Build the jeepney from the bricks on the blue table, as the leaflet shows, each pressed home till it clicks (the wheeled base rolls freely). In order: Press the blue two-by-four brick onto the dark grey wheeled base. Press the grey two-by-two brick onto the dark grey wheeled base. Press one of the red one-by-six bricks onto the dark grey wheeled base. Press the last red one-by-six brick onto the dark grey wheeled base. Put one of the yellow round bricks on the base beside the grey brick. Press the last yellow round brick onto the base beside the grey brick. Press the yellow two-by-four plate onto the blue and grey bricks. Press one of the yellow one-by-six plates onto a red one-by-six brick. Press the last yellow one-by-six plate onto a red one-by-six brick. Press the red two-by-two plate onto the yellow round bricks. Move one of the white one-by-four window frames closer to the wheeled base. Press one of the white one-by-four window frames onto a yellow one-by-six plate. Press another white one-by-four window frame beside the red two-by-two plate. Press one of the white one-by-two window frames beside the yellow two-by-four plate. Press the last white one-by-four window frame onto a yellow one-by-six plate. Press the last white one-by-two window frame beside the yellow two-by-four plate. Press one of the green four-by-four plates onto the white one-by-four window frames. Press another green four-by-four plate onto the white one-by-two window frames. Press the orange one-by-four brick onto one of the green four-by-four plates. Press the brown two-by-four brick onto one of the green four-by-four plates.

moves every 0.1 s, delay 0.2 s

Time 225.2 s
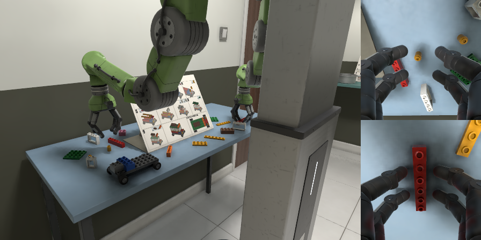C518 R587598552500600500425500567032t518476647i518524647m482524646r482476647e578526476 L430580460504600503423505437033t518525647i518475647m482475647r482525647e483530406

L499510524501488500500
L502512520501492500500
L504511516
L504511514
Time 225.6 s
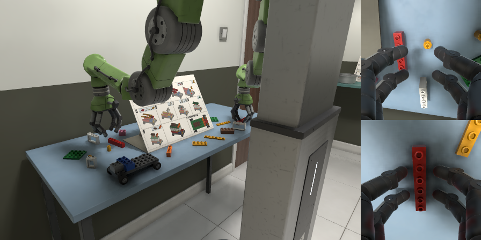C518 R587598552500600500425500567032t518476647i518524647m482524646r482476647e578526476 L429584470505600504437506423032t518524647i518475647m482476646r482524647e479528412

L504511512
L503510511
L504510509
L503507507
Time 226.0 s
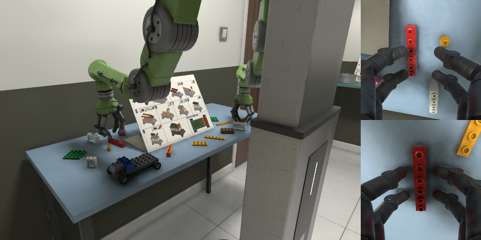C518 R587598552500600500425500567032t518476647i518524647m482524646r482476647e578526476 L430589476505600504438506422032t518524647i518475647m482476646r482524647e478527415

L502504504
L501501501
L500499499500500500500
L500499499
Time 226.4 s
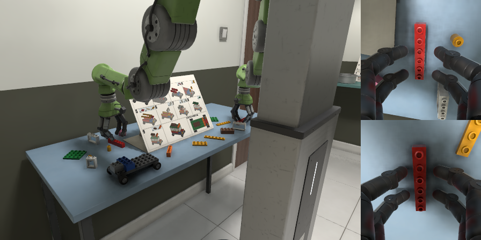C518 R587598552500600500425500567032t518476647i518524647m482524646r482476647e578526476 L431592479505600505438506422032t518524647i518475647m482476646r482524647e478527417

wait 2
R501499499 L501501499
R501498498 L501502499
L502505499500500501500
R500499499500501500500 L502506499
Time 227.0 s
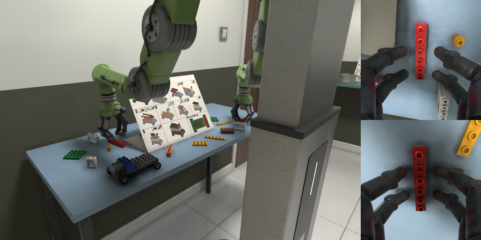C518 R587598552500600500425500567032t518476647i518524647m482524646r482476647e578526475 L431592479505600504438506422032t518524647i518475647m482476646r482524647e478527417

L502508499
R500499499 L501507499
L501507499
L500506499
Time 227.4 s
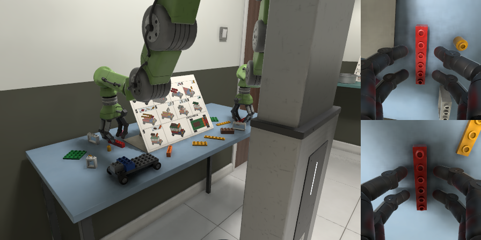C518 R587598552500600500426500567032t518476647i518524647m482524646r482476647e578526476 L432595479504600504438506422032t518524647i518475647m482476646r482524647e479527417

L500505499
hold
L500501498
hold
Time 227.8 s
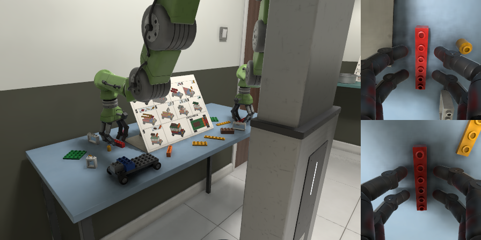C518 R587598552500600500426500567032t518476647i518524647m482524646r482476647e578526475 L432598479504600504438506422032t518524647i518475647m482476646r482524647e479527417

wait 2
Rt500506500i500494500m500495500r500506500 Lt500494500i500506500m500505500r500495500
Rt500511500i500489500m500489500r500511500 Lt500489500i500512500m500511500r500489500
Rt500512500i500488500m500488500r500512500 Lt500488500i500513500m500512500r500488500
Rt500503499i500495499m500496499r500505499 Lt500497499i500504499m500504499r500496499
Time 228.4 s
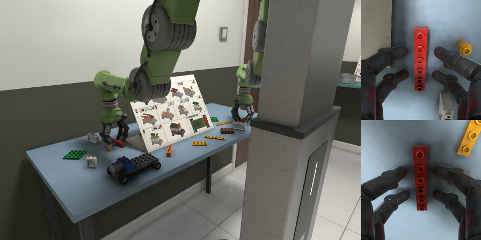C518 R587598552500600500426500567027t518479647i518522647m482522647r482478647e578526475 L432598479504600504438506422027t518521647i518478647m482478646r482522647e479527417

Rt500510496i500485494m500485494r500515494 Lt500490496i500515494m500514494r500486494
Rt500516492i500476488m500477489r500523488 Lt500484492i500523488m500522489r500478489
Rt500520490i500472485m500473486r500528485 Lt500480490i500528485m500527486r500473486
Rt500521490i500470484m500471485r500529484 Lt500478489i500530483m500528485r500471484
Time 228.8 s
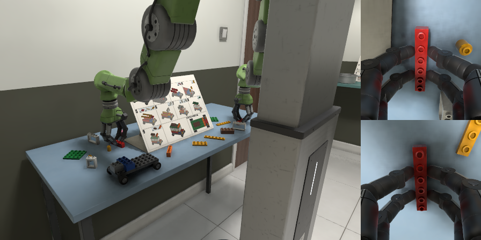C518 R587598552500600500426500567011t518486646i518513646m482514646r482487646e578526475 L432598479504600504438506422011t518514646i518486646m482486645r482514645e479527417

Ri500471484m500472485 Li500530483m500529485r500471484
Lr500471484
Rt500520490 Li500531483
hold
hold
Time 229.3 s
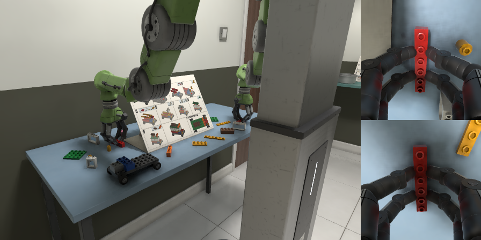C518 R587598552500600500426500567009t518487646i518513646m482513645r482487645e578526475 L432598479504600504438506422009t518512645i518487646m482487645r482513645e479527417

R500496499 L500497499
R500492499r500528485 L500494499
R500487499 L500489499i500530484m500528486r500472485
R500482500 L500485498
R500478500e500500500 L498481496500502500500e500498500
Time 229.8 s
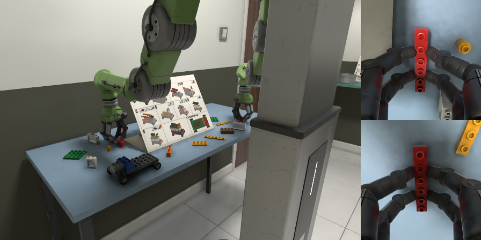C518 R587595552500600500426500567009t518487646i518513646m482513645r482487645e578526475 L432596479504600504438506422009t518512645i518487646m482487645r482513645e479527417

R499476499 L497480495500505499500
R497475497 L496483494501510499500
R493476494 L495487493502514499500
R487479491 L494491492503516499500
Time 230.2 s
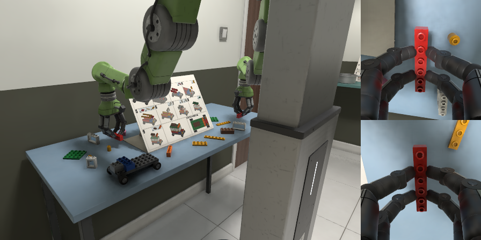C518 R586586551500600500426500567009t518487646i518513646m482513645r482487645e578525474 L431588478505600505432507427009t518512645i518487646m482487645r482513645e478526416

R480484486500501500500 L494494493503517499500
R475491484 L495496492503517499500
R473496482500502501500 L495496492504517499500
R472498482 L495497493504517499500
